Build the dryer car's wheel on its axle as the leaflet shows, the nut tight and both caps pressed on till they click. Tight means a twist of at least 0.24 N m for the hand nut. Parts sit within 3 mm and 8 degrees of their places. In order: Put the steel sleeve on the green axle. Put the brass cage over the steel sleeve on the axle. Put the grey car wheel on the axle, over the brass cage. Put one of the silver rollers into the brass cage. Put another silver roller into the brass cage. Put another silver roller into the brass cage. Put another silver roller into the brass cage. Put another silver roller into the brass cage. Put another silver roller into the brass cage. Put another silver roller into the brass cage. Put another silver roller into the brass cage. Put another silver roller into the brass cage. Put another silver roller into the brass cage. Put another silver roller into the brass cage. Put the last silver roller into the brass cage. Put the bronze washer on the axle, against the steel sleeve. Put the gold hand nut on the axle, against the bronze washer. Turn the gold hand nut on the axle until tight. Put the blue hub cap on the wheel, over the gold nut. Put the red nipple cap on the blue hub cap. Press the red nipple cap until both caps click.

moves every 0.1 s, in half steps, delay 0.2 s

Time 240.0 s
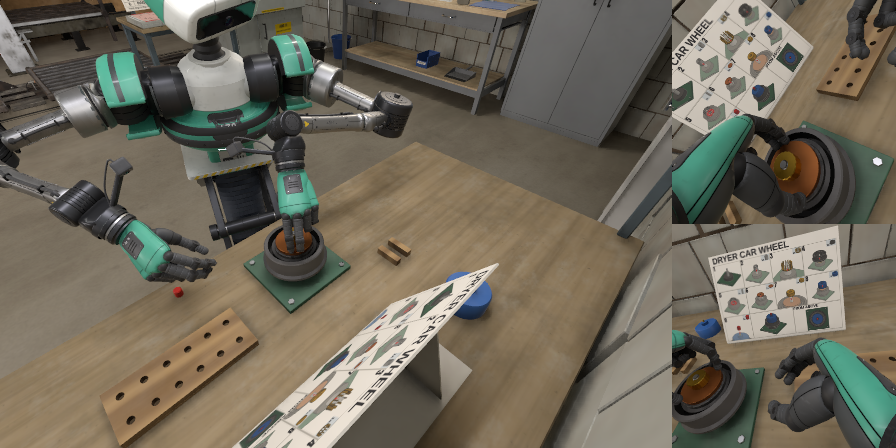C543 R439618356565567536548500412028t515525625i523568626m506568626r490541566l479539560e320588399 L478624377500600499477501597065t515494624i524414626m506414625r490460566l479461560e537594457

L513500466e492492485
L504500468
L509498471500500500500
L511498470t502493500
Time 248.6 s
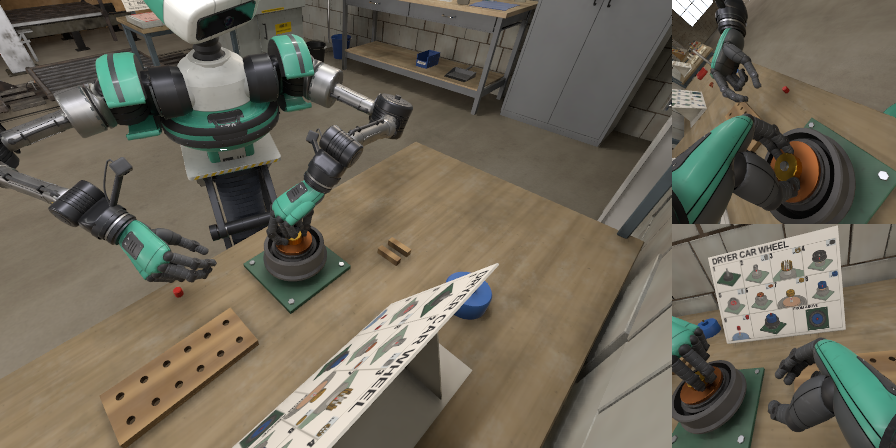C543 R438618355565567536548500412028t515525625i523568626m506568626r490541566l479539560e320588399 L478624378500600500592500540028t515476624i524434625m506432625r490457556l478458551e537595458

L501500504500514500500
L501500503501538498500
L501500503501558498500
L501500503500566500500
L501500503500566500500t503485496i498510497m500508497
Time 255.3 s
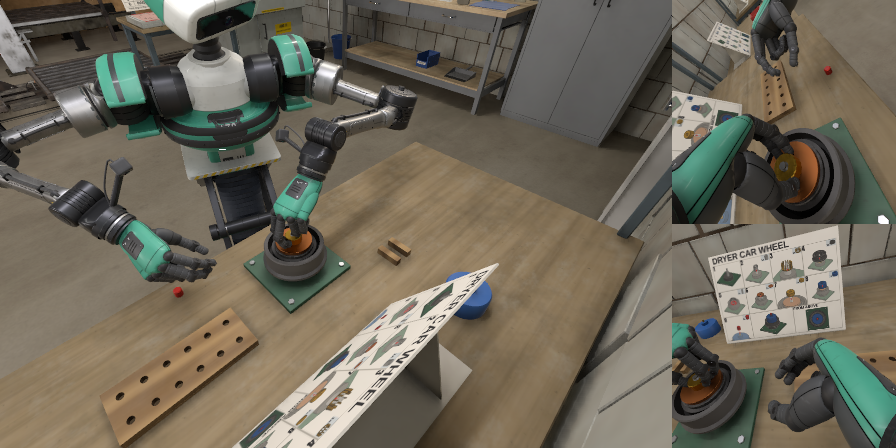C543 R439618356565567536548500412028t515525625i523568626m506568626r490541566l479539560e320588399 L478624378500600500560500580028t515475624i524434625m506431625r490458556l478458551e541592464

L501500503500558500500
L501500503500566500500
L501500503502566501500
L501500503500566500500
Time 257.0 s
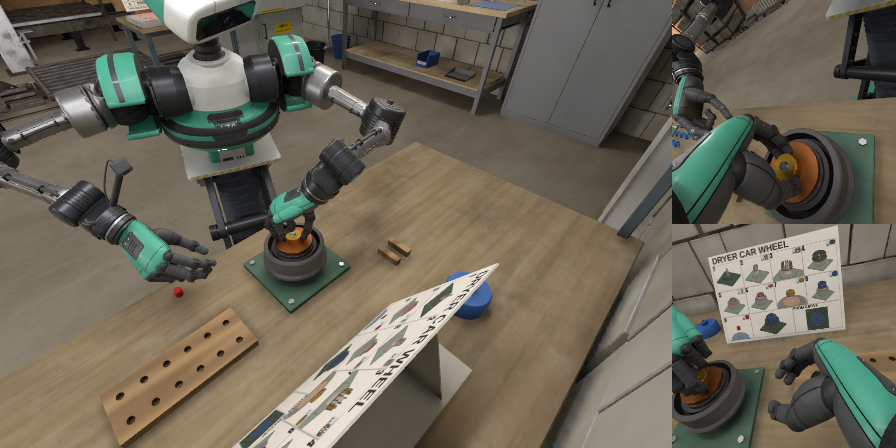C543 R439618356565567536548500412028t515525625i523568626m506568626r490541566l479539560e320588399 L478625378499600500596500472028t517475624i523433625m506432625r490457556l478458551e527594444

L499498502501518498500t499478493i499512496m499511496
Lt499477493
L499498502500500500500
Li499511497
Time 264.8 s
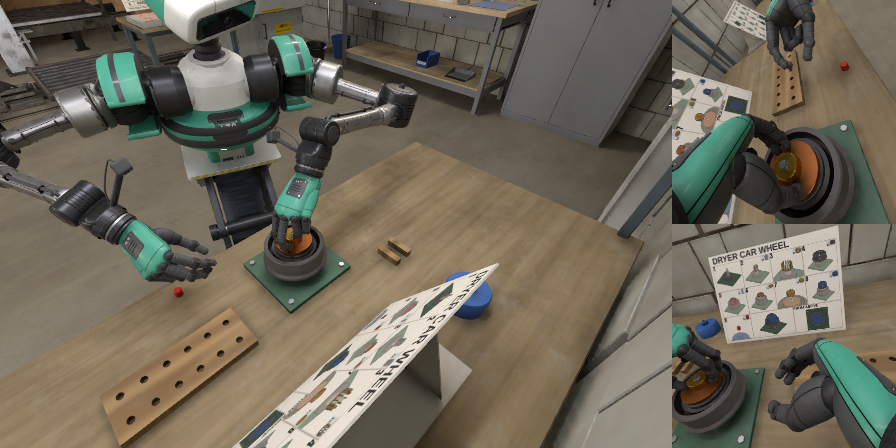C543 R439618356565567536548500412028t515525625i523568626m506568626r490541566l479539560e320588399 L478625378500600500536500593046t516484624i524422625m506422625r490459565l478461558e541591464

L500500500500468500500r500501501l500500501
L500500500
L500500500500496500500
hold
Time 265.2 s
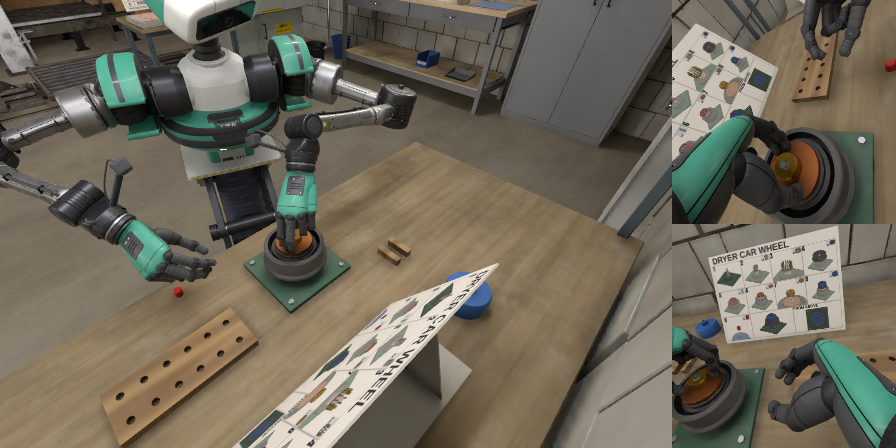C543 R438618356565567536548500412028t515525625i523568626m506568626r490541566l479539560e320588399 L478624378500600500512500599046t516484624i524422625m506422625r490460566l478461559e540591462

hold
Lt499498500i500503500m500503500
Lt499495500i500505500m500505500
Li500505500m501505500
Lt500496500i500505500m501505500
Lt500496500i500505500m500505500
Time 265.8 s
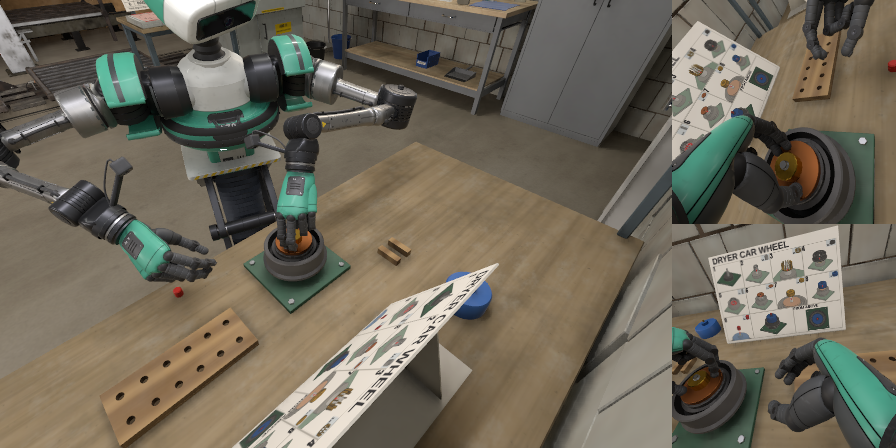C543 R438618356565567536548500412028t515525625i523568626m506568626r490541566l479539560e320588399 L478624378500600500511500599040t515481624i524426625m506426625r490460566l478461560e540591462

Li500505500m500505500
Lt500496500i500506500m500501500
Lt500499500i500501499
Lt501490498i499505499m500506498r500500499l501500499
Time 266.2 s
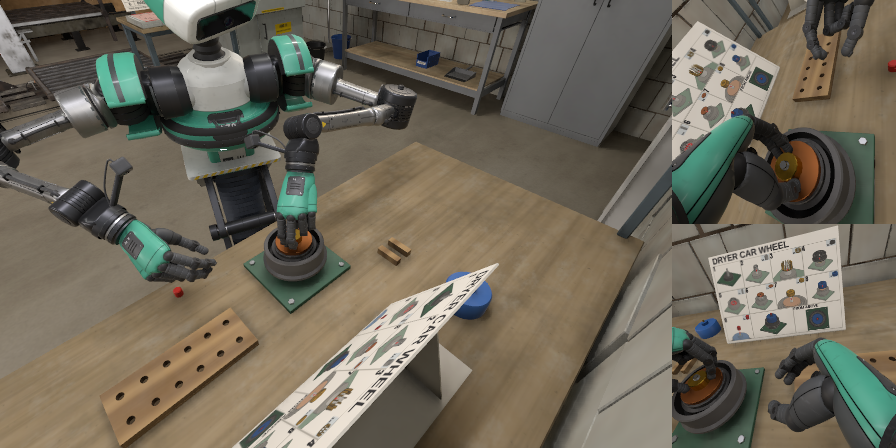C543 R438618356565567536548500412028t515525625i523568626m506568626r490541566l479539560e320588399 L478624377500600500511500599031t515477624i524432626m507430626r490460566l478461560e540591462

Lt502481495i498509497m499511496r500500497l501500497
Lt502480494i498511497m499512496
Lt502480495i499512497m499512496r500500497
L499498502500504500500t502479494i499512497m500512496r500500497l500500498
L499498502500526500500t502476493i498513497m500513496l501500498e505492510
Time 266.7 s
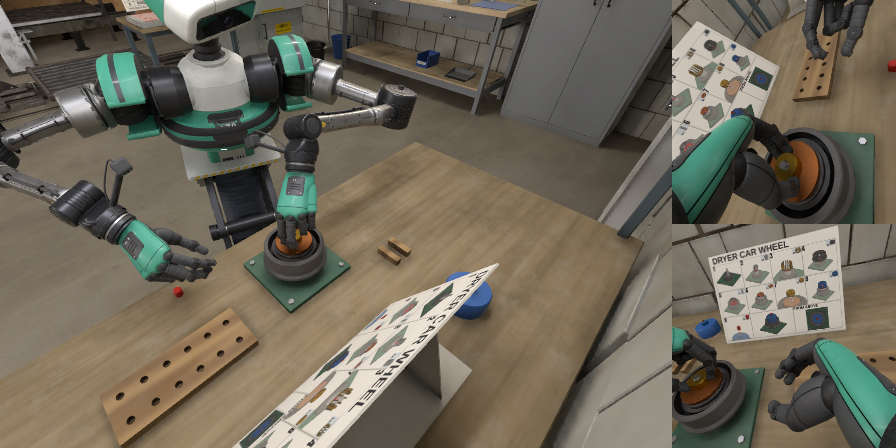C543 R438618356565567536548500412028t515525625i523568626m506568626r490541566l479539560e320588399 L478625378500600500512500599028t515475624i524432625m506431625r490460563l479461557e540591462

L499500502500548500500m500513495r500500497l501499498
L499498502500562500500t502473491i498514496m500514495r500500497l500499498
L499500502500560500500t499472490i499516495m500514494l500500498
L497498503499542502500t495473491r500499497l500500498
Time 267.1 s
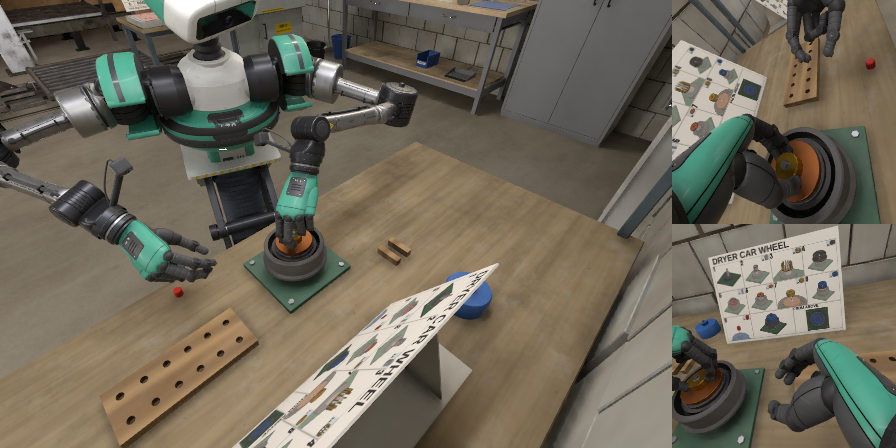C543 R439618356565567536548500412028t515525625i523568626m506568626r490541566l479539560e320588399 L478624377501600500537500593027t520474624i523432626m505433625r490460560l479460554e541590464

Ll500499498
Lt490473490m501512495
hold
Lt490474490m501513495r499499499l500499499
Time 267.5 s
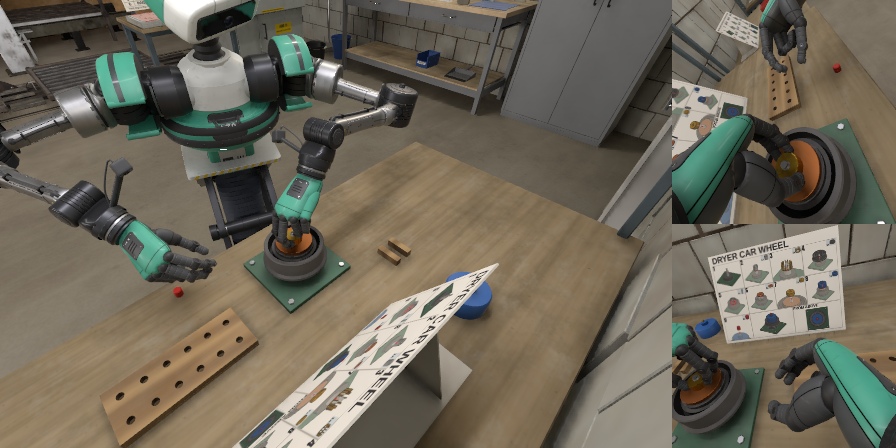C543 R439618356565567536548500412028t515525625i523568626m506568626r490541566l479539560e320588399 L478624377500600500553500585025t522473624i525433625m505433625r491459557l479459552e541591465

Lt495487496i498508498m501507498r500499500
Lt501500500i500499500m500501500r500500501l500501500
Lt501501500m499500500r500501501l500501501
Lt500501500i500498500m500499500
L501498503t500502500i500498500m500498500
Lt500503500i500497500m500498499
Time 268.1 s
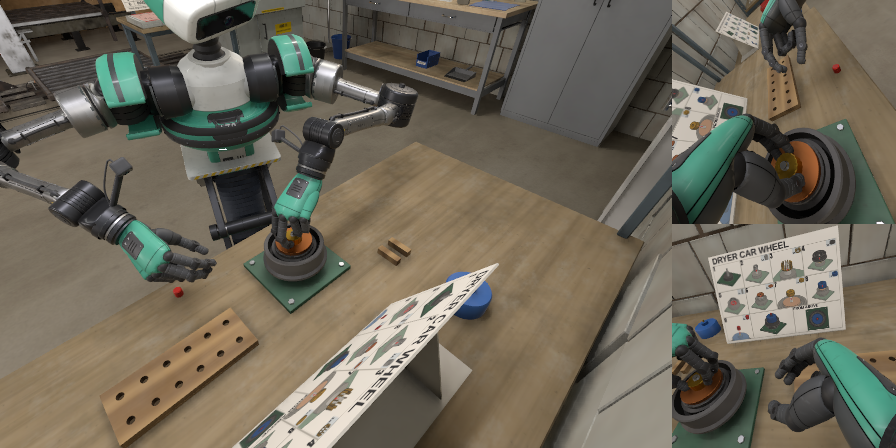C543 R438618356565567536548500412028t515525625i523568626m506568626r490541566l479539560e320588399 L478624378500600499554500584029t523475624i525431626m504431626r490459558l478459552e541591465

L502488501t497508500i500492500m501492499r500500502l501501502
L504470501t495511500i499489500m501486499r500500504l501501504
L525462495500492500500t494509500m502490500l500501503
L559472485500480500500
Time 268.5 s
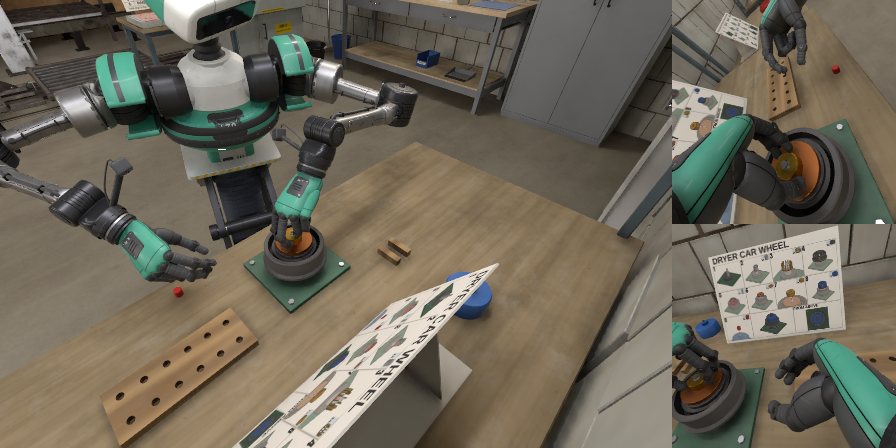C543 R439618356565567536548500412028t515525625i523568626m506568626r490541566l479539560e320588399 L478622378500600500554500584044t520482624i525423626m505423625r490460560l479460554e541590465

L596486474500466500500t497502500m501501501r500500502l500500502
L624498466500458500500r500500502
L637504463500454500500m500501500r500500502e511490526
L644508463501454498500r500500502l500500502e509490519
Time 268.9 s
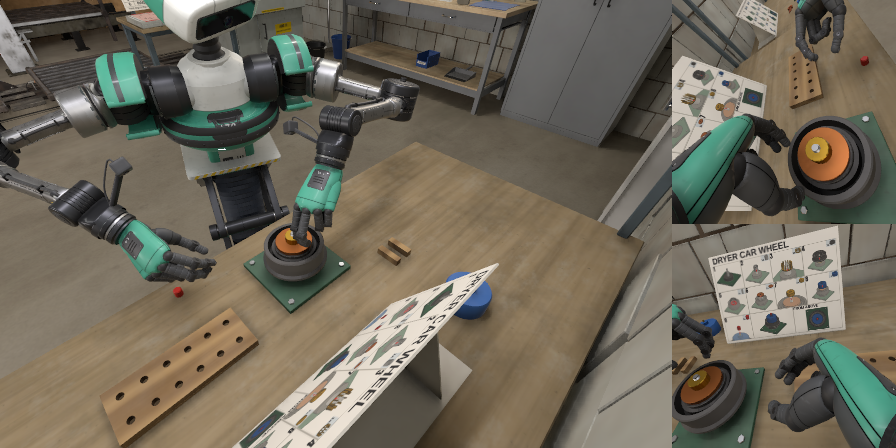C543 R439618356565567536548500412028t515525625i523568626m506568626r490541566l479539560e320588399 L499618372500600500532500595054t516487624i524419626m507419626r490460563l478460557e543588469

L644508463501454498500r500500502e505494512
L642512463501454498500r500500502e500498500
L639510464498452499500l501500501
L639510466499452497500
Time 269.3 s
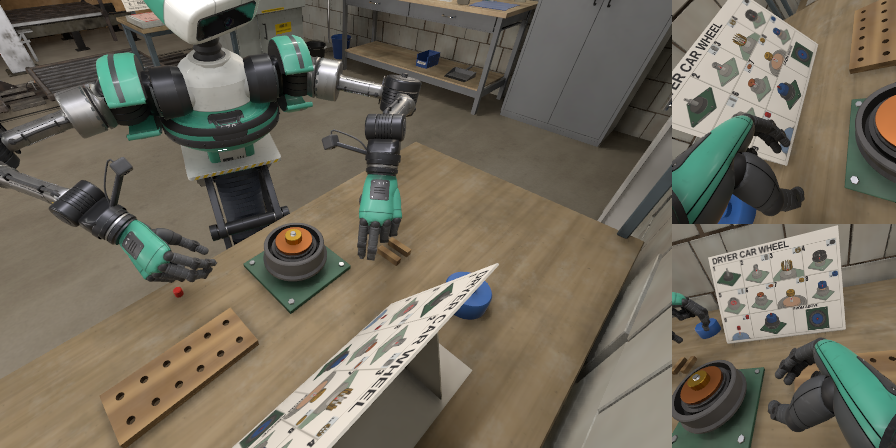C543 R438618356565567536548500412028t515525625i523568626m506568626r490541566l479539560e320588399 L524620366500600500504500600054t515487624i524418626m506419625r490460565l478460558e544587471

L639508466499452497500
L639508466499454497500
L630510467499456497500
L611514472499460497500
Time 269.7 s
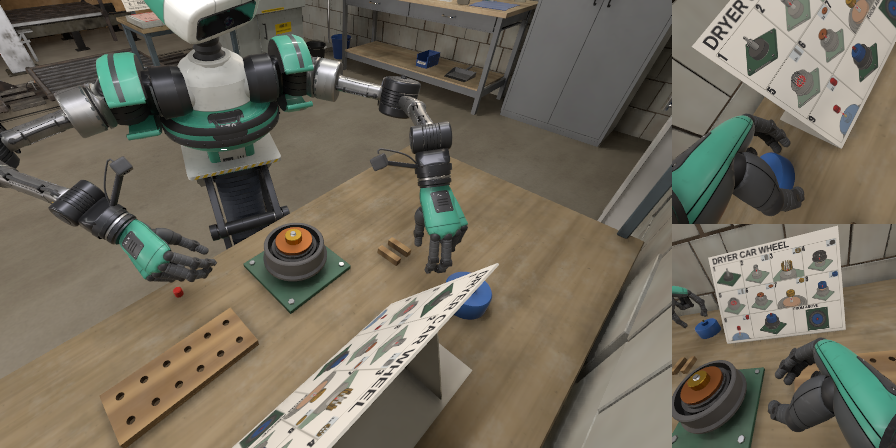C543 R438618356565567536548500412028t515525625i523568626m506568626r490541566l479539560e320588399 L556622358500600500468500595054t515487624i524418626m506419625r490460566l479461559e542587466

L577522480499472497500
L542532488499486497500e490502478
L517532493
hold
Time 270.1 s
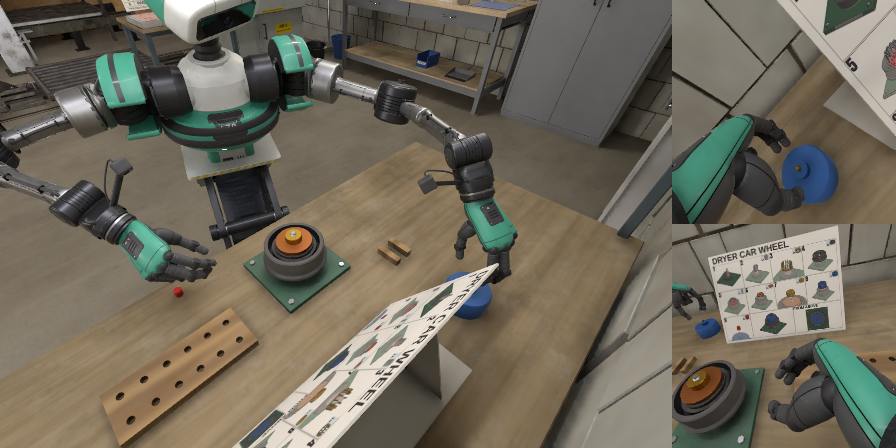C543 R439618356565567536548500412028t515525625i523568626m506568626r490541566l479539560e320588399 L570626355500600500453500588054t515487624i524418626m506419625r490460566l479461559e539587459

hold
L498500499500500500500
hold
hold
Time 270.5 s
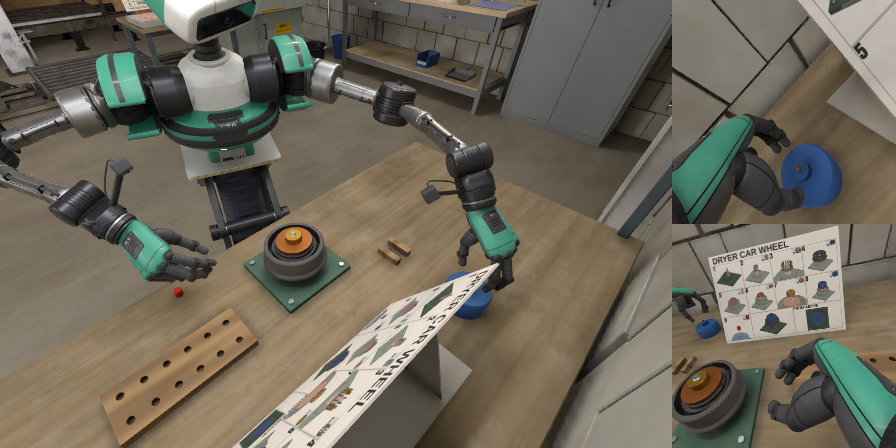C543 R439618356565567536548500412028t515525625i523568626m506568626r490541566l479539560e320588399 L570629354500600500452500588054t515487624i524418626m506419625r490460566l479461559e539587458

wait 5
L498516499t500495500i500505500m500505500
L496532499
L496544499i500505500
L496538499t500493500m500503500
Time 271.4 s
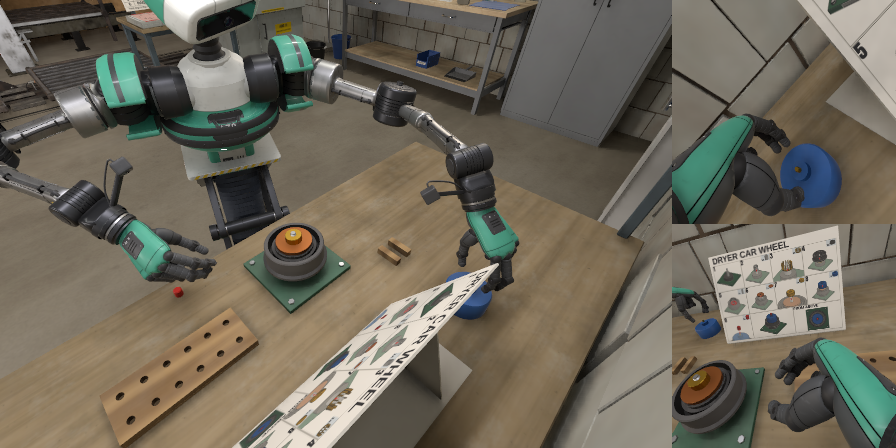C543 R438618356565567536548500412028t515525625i523568626m506568626r490541566l479539560e320588399 L570631354500600500452500588049t515485624i524421626m506421625r490460566l479461559e539589458

L498526499t500499500m500501500
Lt500496500i500503500m500503500
Lt499502500i500500499m500499500
Li500499500
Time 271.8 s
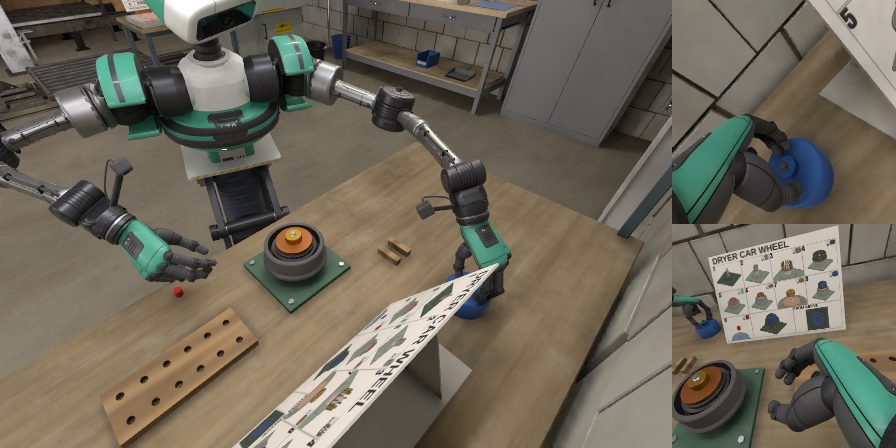C543 R438618356565567536548500412028t515525625i523568626m506568626r490541566l479539560e320588399 L570637354500600500452500588039t516480624i524425626m506426625r490460566l479461559e538591458

Li500499500
Lt500496500i500504500m500505500
Lm500505500
Lt500495500i500505500
Lt500496500i500504500m500505500
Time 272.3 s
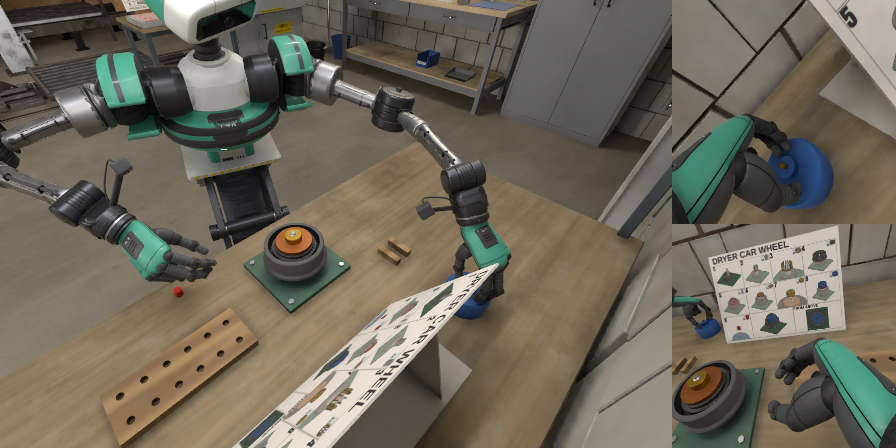C543 R438618356565567536548500412028t515525625i523568626m506568626r490541566l479539560e320588399 L570637354500600500452500588035t515478624i524428625m506429625r490460566l479461559e538591458

Lt500496500i500504500
Lt500496500i500505500m500505500
Lt500496500i500504500m500505500
Lt500495500i500504500m499500500
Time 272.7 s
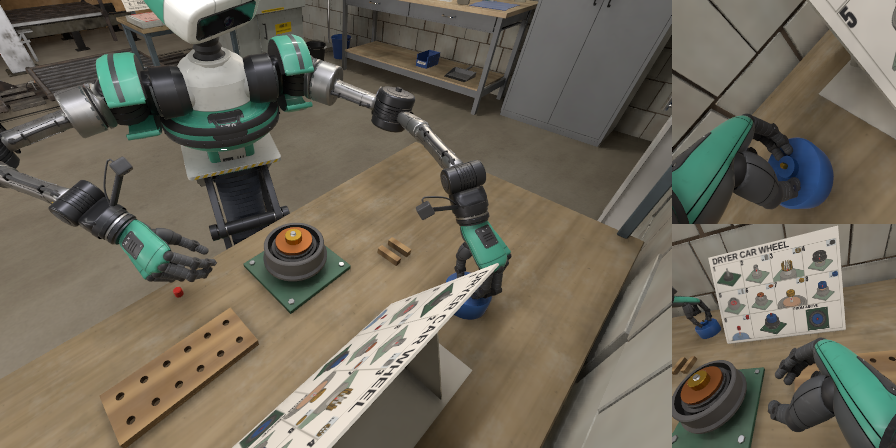C543 R438618356565567536548500412028t515525625i523568626m506568626r490541566l479539560e320588399 L570637354500600500452500588028t515475624i524433625m506432625r490460566l479461559e538591458

Lt500495500i500505500m500499500
Lt500499500
L500500500t500495498i499502499m500503499
Lt501486496i499506498m500508498r500500498l500500499
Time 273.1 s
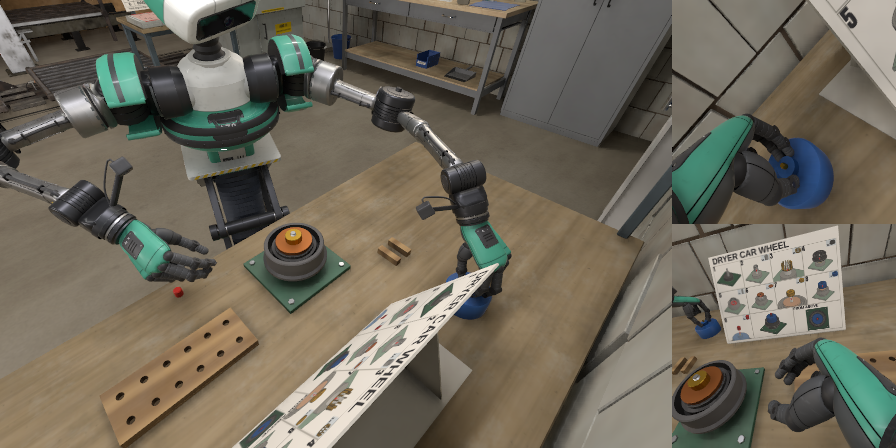C543 R438618356565567536548500412028t515525625i523568626m506568626r490541566l479539560e320588399 L570637354500600500452500588021t515472624i524437625m506434625r490460565l479461559e538591458

Lt501484495m500508497r500500497l500500497
Lt502482495i499508498m500508497
L500498500t502481494i498508497m500508497r500500497
Lt502480494i498509497m499509497r500500497l501499498
Ll501499498
Lt502479493m499510496r500500497l501499498
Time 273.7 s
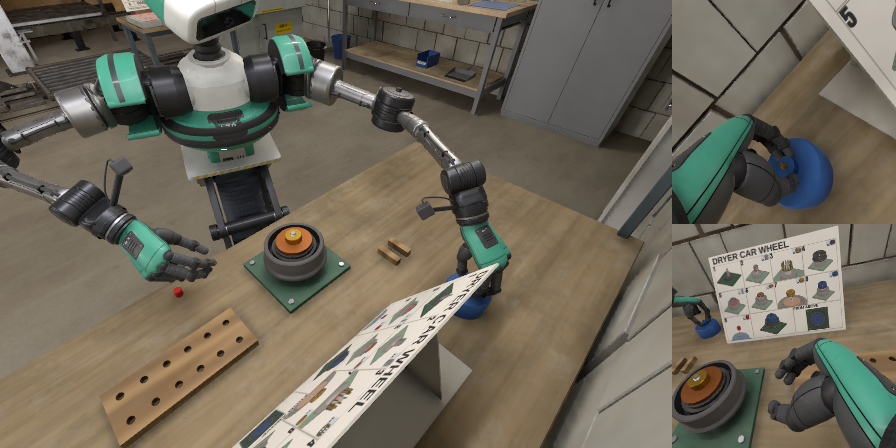C543 R439618356565567536548500412028t515525625i523568626m506568626r490541566l479539560e320588399 L570637354500600500452500588020t515471624i524437625m506434625r490460562l479460556e538591458

Li498510497m500510496l500500498
Lt502479493r500499497l500500498
Lt502478493m500511496l500500498
hold
Lt502477492i499511496r499499498l500499499
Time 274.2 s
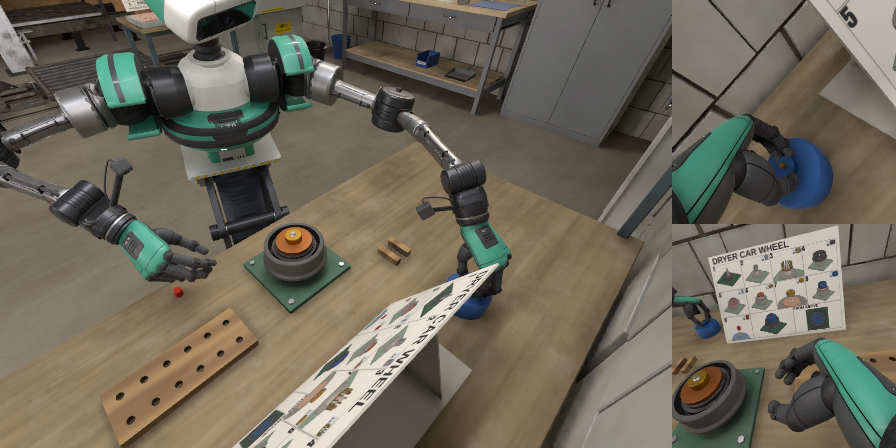C543 R439618356565567536548500412028t515525625i523568626m506568626r490541566l479539560e320588399 L570637354500600500452500588020t515470624i523437625m506434625r490459558l479459552e538591458

Li499512496
Lm500512495r499499499l500499499
L500488500t502476491r500499499
L498470499
L482450503t502475491i497512496m500513495
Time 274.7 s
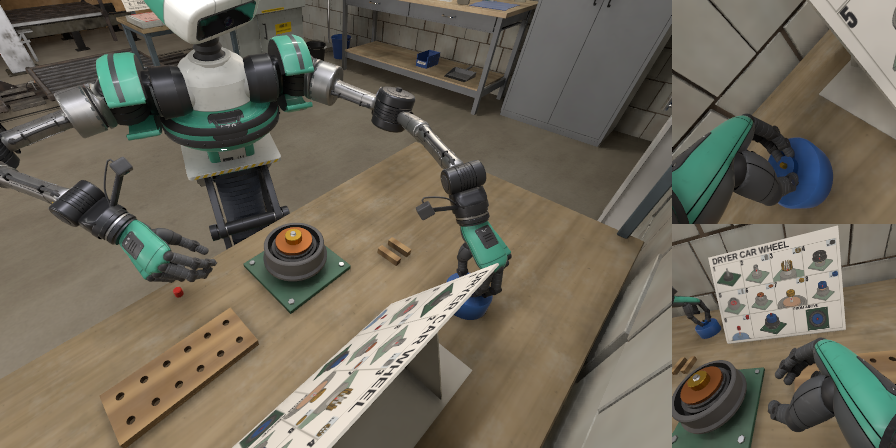C543 R439618356565567536548500412028t515525625i523568626m506568626r490541566l479539560e320588399 L570637354500600500452500588019t515470624i524438625m506434625r490458556l478458551e538591458

L458438508r500499500
L428438517
L402444526e519480533
L385452531e516482535
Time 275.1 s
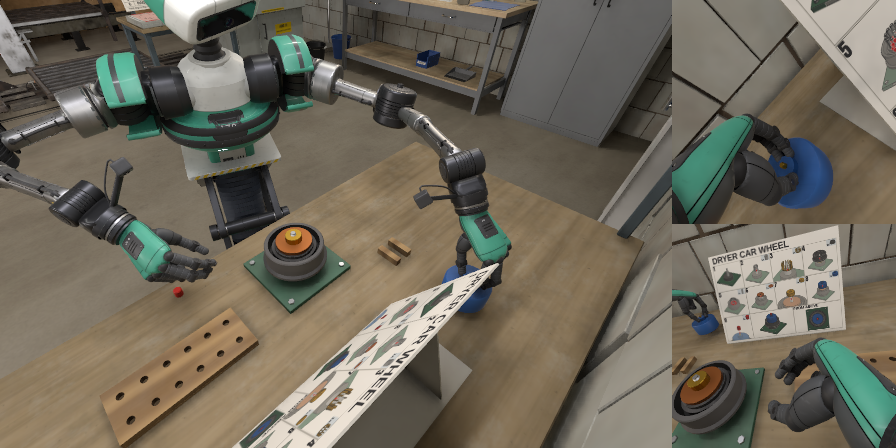C543 R439618356565567536548500412028t515525625i523568626m506568626r490541566l479539560e320588399 L564628354500600500452501588019t515470624i524437625m506434625r490457556l478458551e540588461

L381458532e511482524
L381458532e505488512
L381462532e501492503
L381462532e498488493
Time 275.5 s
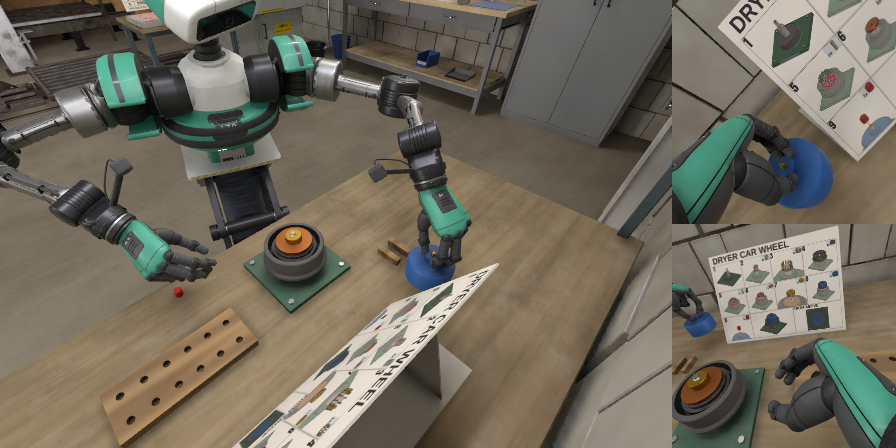C543 R439618356565567536548500412028t515525625i523568626m506568626r490541566l479539560e320588399 L542618360501600499452501588019t515470624i523437625m506434625r490457556l478458551e543584466

L384460531
L384456531
L382454530
L379454531
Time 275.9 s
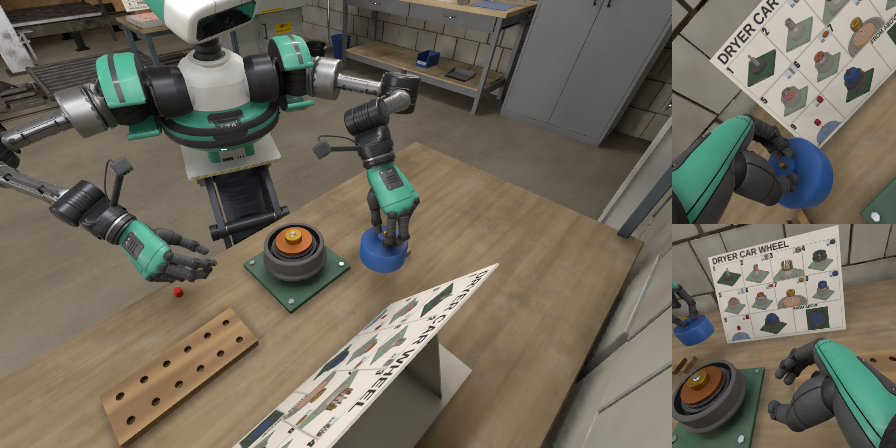C543 R439618356565567536548500412028t515525625i523568626m506568626r490541566l479539560e320588399 L516610368501600499452501588019t515470624i523437625m506434625r490457556l478458551e542582464

L379456531e475474452
L384460529
L394466523
L412484519
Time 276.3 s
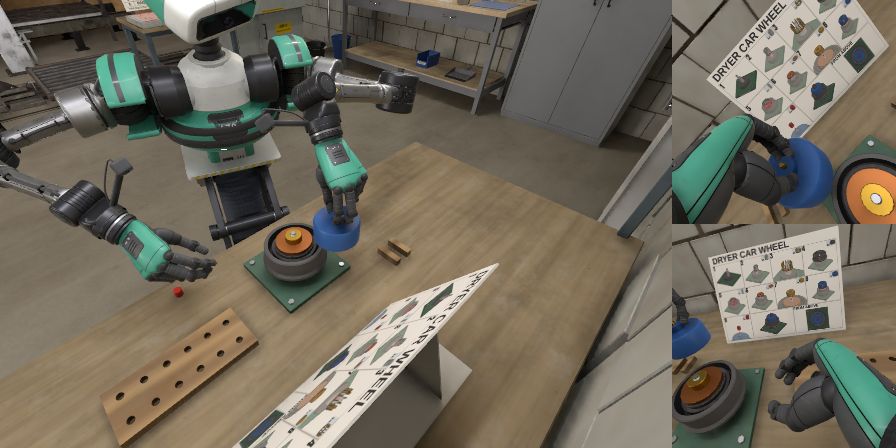C543 R439618356565567536548500412028t515525625i523568626m506568626r490541566l479539560e320588399 L492601374501600499452501588019t515470624i523437625m506434625r490457556l478458551e537578455

L437506514
L463526509
L484534505
L495528503
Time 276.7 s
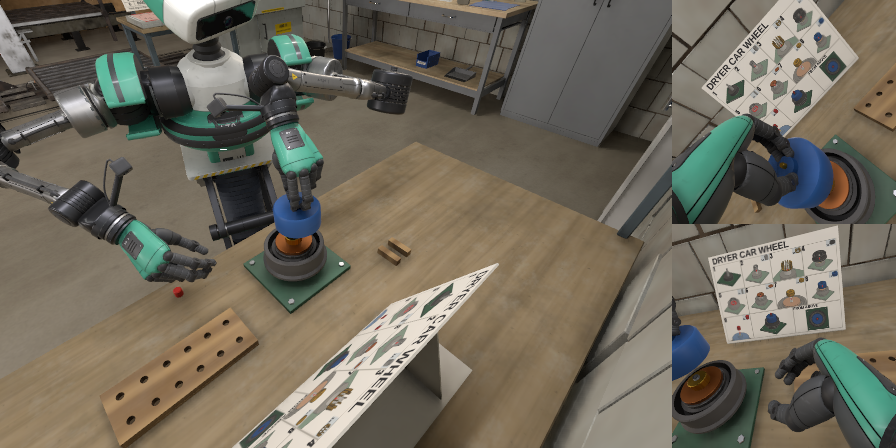C543 R438618356565567536548500412028t515525625i523568626m506568626r490541566l479539560e320588399 L479601376500600500452501588019t515470624i523437625m506434625r490457556l478458551e533577448

hold
L500502500
hold
hold
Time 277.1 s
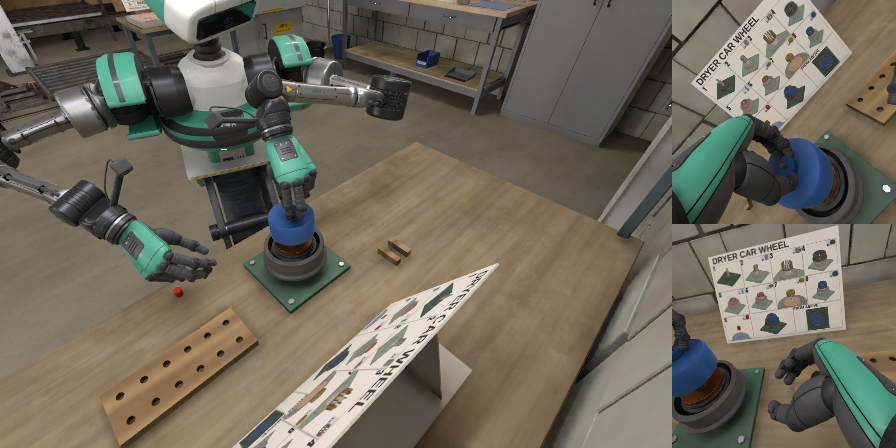C543 R439618356565567536548500412028t515525625i523568626m506568626r490541566l479539560e320588399 L478606377500600500452500588019t515470624i523437625m506434625r490457556l478458551e533579448

L499504504
L498514506
L498526506
L499534502e505510506
L500536500e505510506
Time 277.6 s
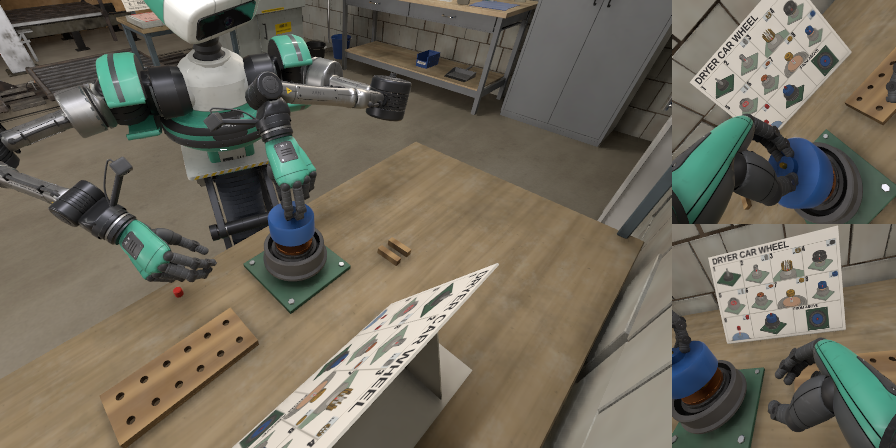C543 R438618356565567536548500412028t515525625i523568626m506568626r490541566l479539560e320588399 L477608377500600500452500588019t515470624i523437625m506434625r490457556l478458551e533580449

L500532500
L499528502
L499526504
L499524502
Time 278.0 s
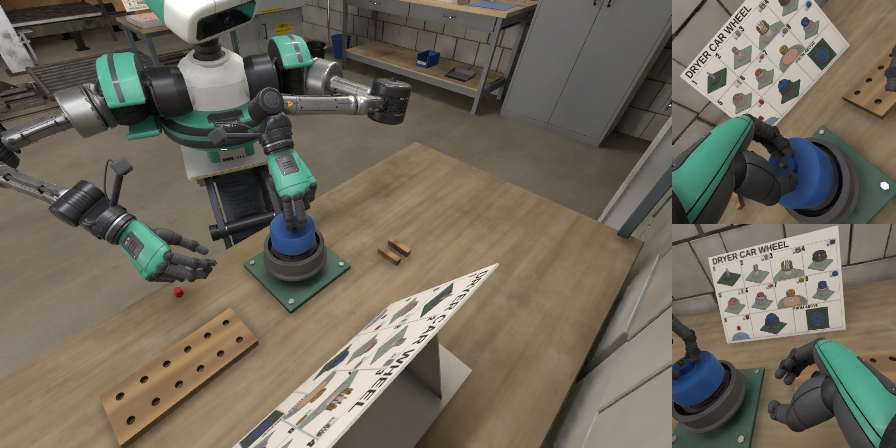C543 R439618356565567536548500412028t515525625i523568626m506568626r490541566l479539560e320588399 L477615377500600500452500588019t515470624i523437625m506434625r490457556l478458551e534583450

L499522502
L499518502
L502518501
hold
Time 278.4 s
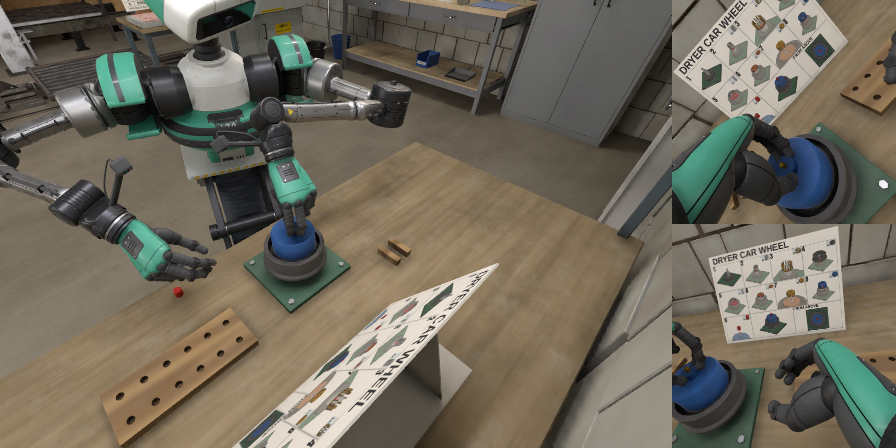C543 R438618356565567536548500412028t515525625i523568626m506568626r490541566l479539560e320588399 L477618377500600499452501588019t515469624i524437625m506434625r490457556l478458551e534584450

hold
L500508500
L500500500
L500492500
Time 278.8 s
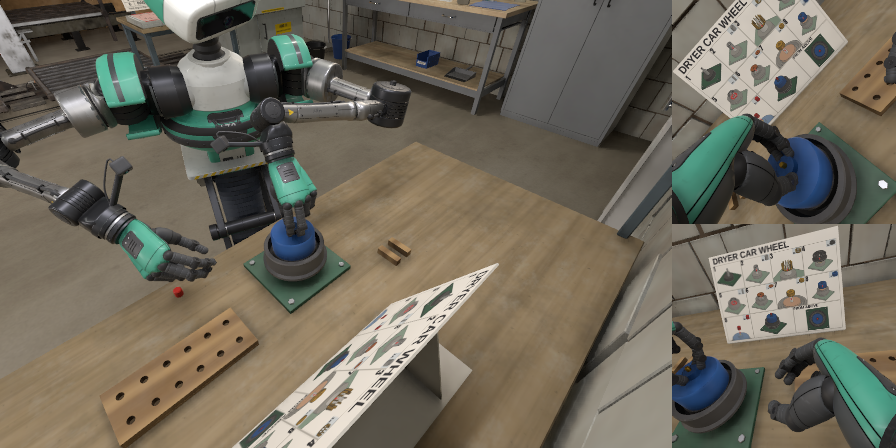C543 R438618356565567536548500412028t515525625i523568626m506568626r490541566l479539560e320588399 L477618377500600499452500588019t515469624i523437625m506434625r490457556l478458551e534584450

L499486502
L499486502
Lt501476491i498513495m500514494
hold
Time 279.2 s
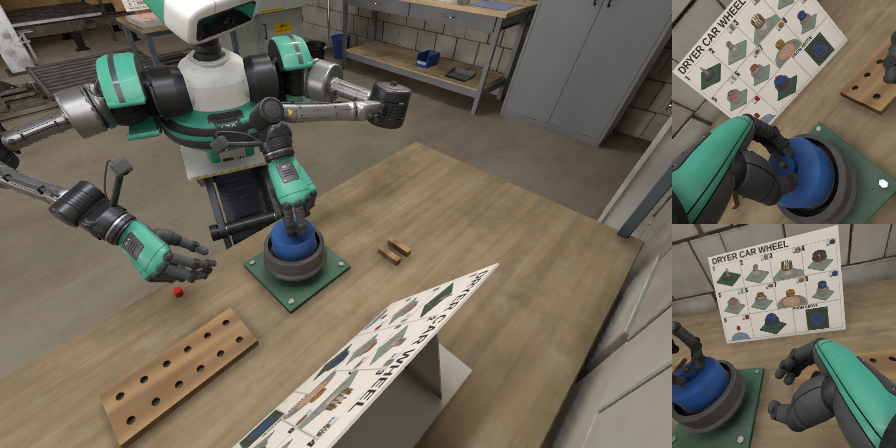C543 R439619355565567536548500412028t515525625i523568626m506568626r490541566l479539560e320588399 L477617377500600500452500588019t515470624i524437625m506434625r490457556l478458551e534584450

hold
R484508505489494513500t500496500i500504500m500504500 Lt501487496i499506498m500507497
R468520507478488529500 L499498502t501500500i500499500m500500501
R455528511468484542500 Lt501501500i500498500m500499500
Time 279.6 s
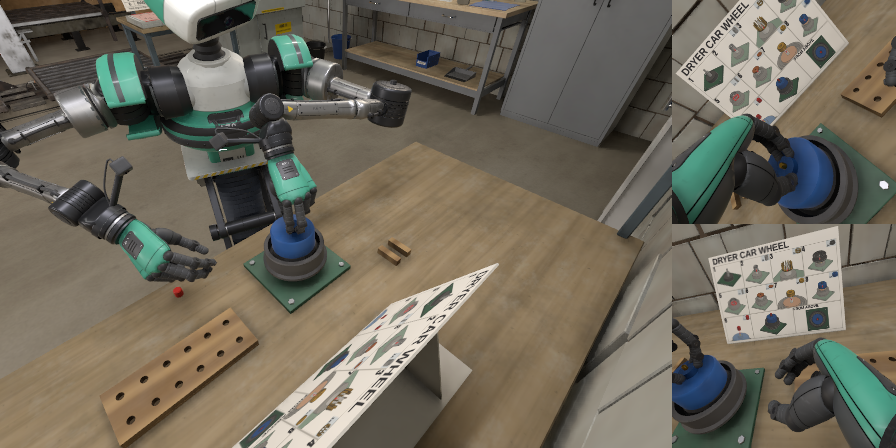C543 R438619356563570535549499413029t515525625i523569626m506569626r490541566l479539560e320587400 L477616378500600500452501588019t514470624i524438625m506434625r490457556l478458551e534583450

R447532515463482551500 Lt501501500i500498500m500498500
R441538515459480556500 Lt500501499i500498500m500498499
R440540511459480556500 L499496502t500502500i500497500m500497500
R449546509462480553500 L501484503t500509500i500492500m500492500r500502504l500501503
